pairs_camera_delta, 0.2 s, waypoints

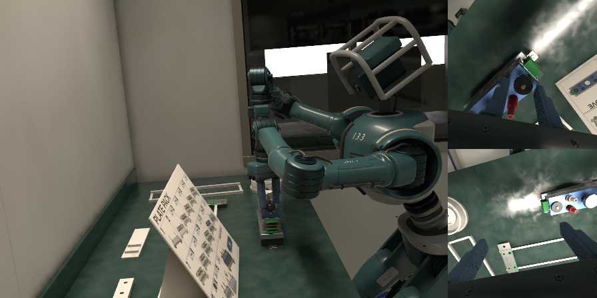R 130 -31 1612, 8 97 21, -1 22 -98, 110. L 131 149 1394, 8 97 22, -83 19 -52, 38. Base. Camera 1365, -8 -97 -21

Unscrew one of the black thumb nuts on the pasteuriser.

R: position x=+0 y=+0 z=+0 | L: position x=+1 y=+12 z=+3 rotation rx=+0.3 ry=+5.5 rz=+1.7 | base forward=+0 left=+0 turn_left=+0.0
